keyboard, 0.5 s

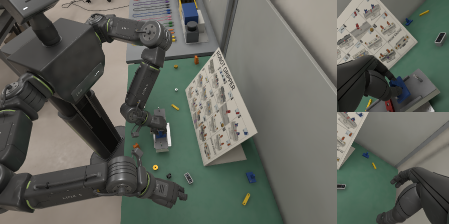R -40 620 121, 0 100 0, 98 0 -18, 66, tips 13 0 104, 20 78 106, 5 79 105, -8 34 55, -18 33 50. L -87 780 410, 0 100 1, -100 0 -9, 3, tips 14 -28 105, 13 -50 106, 6 -38 54, -9 -35 48, -18 -35 44. Base. Camera 912, -5 83 56, 100 7 0

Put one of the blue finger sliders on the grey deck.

L> a1 f1 x3
